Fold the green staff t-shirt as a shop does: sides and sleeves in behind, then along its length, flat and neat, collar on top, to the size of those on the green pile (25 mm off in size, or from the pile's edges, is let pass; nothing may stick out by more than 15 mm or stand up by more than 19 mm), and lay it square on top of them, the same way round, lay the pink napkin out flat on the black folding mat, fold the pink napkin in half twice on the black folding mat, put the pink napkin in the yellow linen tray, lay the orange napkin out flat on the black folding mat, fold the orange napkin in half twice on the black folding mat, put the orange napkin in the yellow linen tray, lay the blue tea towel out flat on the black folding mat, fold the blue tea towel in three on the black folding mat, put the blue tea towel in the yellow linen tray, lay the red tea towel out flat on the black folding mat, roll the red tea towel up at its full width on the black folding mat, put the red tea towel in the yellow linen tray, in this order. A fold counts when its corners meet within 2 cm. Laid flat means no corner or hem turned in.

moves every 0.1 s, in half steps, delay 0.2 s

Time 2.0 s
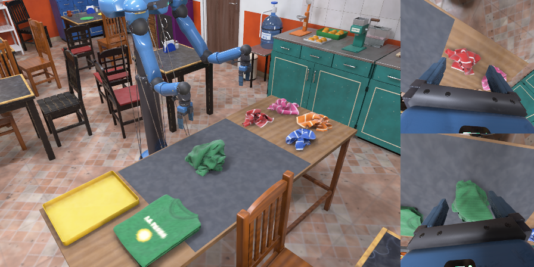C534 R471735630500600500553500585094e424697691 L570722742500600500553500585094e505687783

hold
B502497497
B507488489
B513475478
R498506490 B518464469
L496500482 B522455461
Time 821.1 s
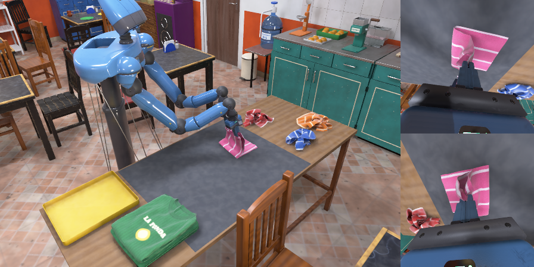C534 R547760635523597506422522441004e461736626 L536759655518594471580503560002e460735704

R459504465498500502500 L458506469500500496500
R459512463 L458512469500500496500
R463516465498500502500 L460516469
R470514472498500502500 L470514476500500496500
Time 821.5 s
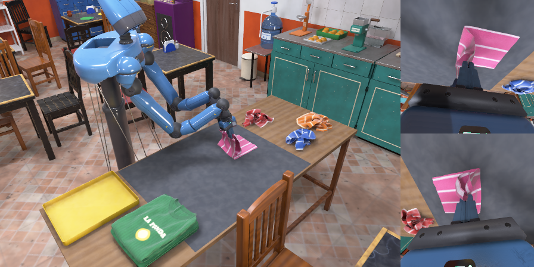C534 R538759628523597504422521441004e455741624 L526758648523593471580499560002e452740702

R482512482498500502500 L482510486
R498508496 L498508500
R512504508500500500500 L514504512500498502500
R528500518502500500500 L526500522500498504500
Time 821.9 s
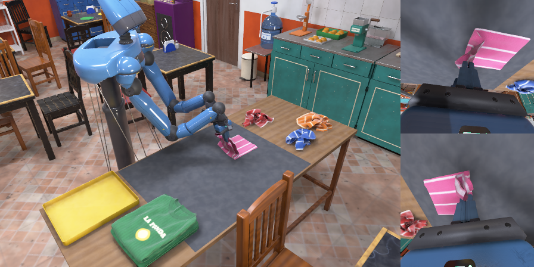C534 R532762623522598504422520441004e450745622 L521761643526592471580497560002e447743701

R538500525 L536500531502500506500
R544500529502500500500 L541500537
R548502531 L545502539502500504500
R549510533504498498500 L549512545502500508500
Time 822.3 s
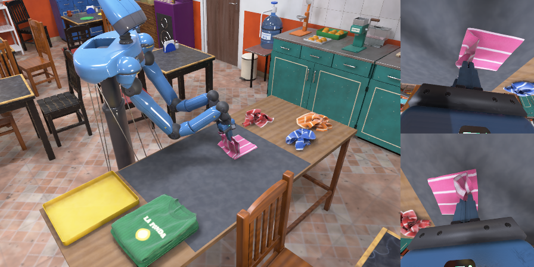C534 R538762628521598505422520441004e454742623 L527761648523593471580499560002e450741702

R551520535506498496500 L551522547502498512500
R551528537506500498500 L551534545502498514500
R551534537504500498500 L551540543504500514500
R548532531504498498500 L545538541502500512500
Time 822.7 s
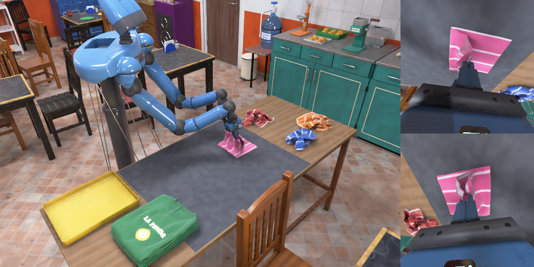C534 R549766636522597509422523441004e460737625 L537765656517594472580504560002e458737704

R540528525506498498500 L539532537502500510500
R534524521 L531526533502500512500
R528522516504500500500 L528524528502498512500
R524520514 L524522526
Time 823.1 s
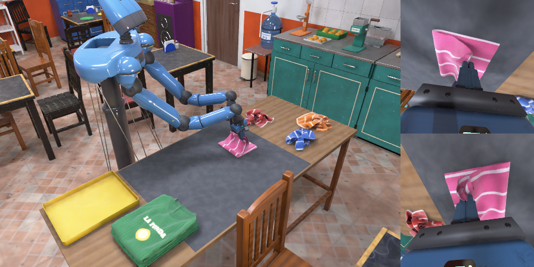C534 R558773643522597513423525442004e466731628 L547772663508596472580511559002e467729706

R520520510 L520520522500498504500
R514514506 L514516520
R510510504 L510510516
hold
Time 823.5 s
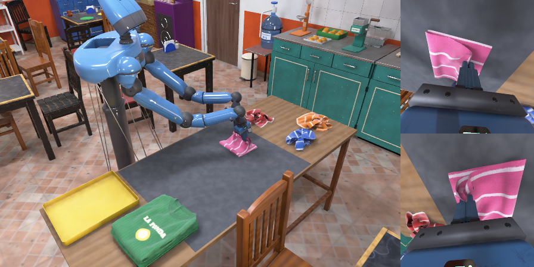C534 R563778646521597515423526442005e471726629 L552777667503596471579515559003e473723708

L502502508
hold
hold
R494490490498500498500 L494490500502500498500
R486478482496500498500 L486478492500500494500
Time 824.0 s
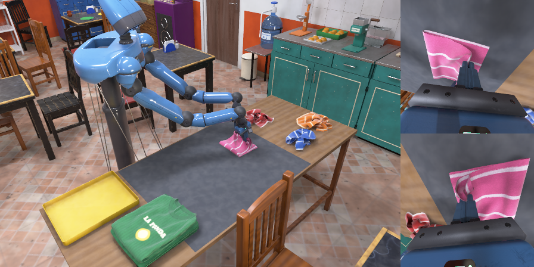C534 R564779647521597515423526442005e471725630 L553778668503596471579515559003e474722708

R474464474494500498500 L472466482500498490500
R464456469494502498500 L460458475502498490500
R457456465494502498500 L454458469502498490500
R455462463494500500500 L453462465500498490500
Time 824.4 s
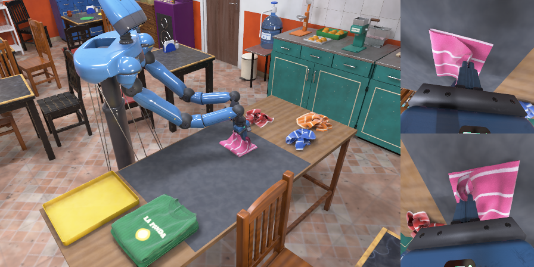C534 R561774645523597512423526442004e468729629 L550773665507595471580512559002e470727708

R451470459494500502500 L447468461500498492500
R445476453 L443474457500500492500
R439482449494500504500 L441480453502500492500
R437484449494500504500 L441482451502500492500
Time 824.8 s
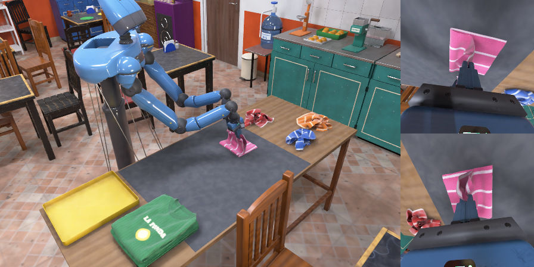C534 R550766637524597508423524442004e461736626 L539765657515595471580506560002e461735705

R449488459494502502500 L451486459500500490500
R466494473494500502500 L468492473498500492500
R496502494498500502500 L494502496500500498500
R524512514504500502500 L520510514502500506500
